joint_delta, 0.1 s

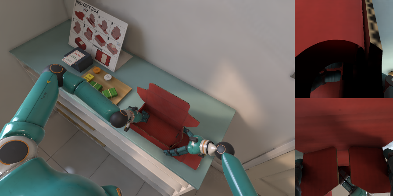R joints 73 60 -60 90 122 -54 -157, 514 -78 850, -5 77 -63, -100 -7 0, 126, tips 0 -76 145, 12 74 147, -12 77 145. L joints 92 60 -87 124 31 -76 14, 535 141 847, 68 0 -73, -6 100 -6, 5, tips 0 12 129, 12 -9 128, -12 -10 128. Torso joints 430. Base. Camera 158 -110 1645, 49 29 -82, 59 -80 7

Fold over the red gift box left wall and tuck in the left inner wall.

R501498499500500502504494t500505502i500491503m500496502 L483524504503479555493495t500495497i500501500m500502500 B500500500
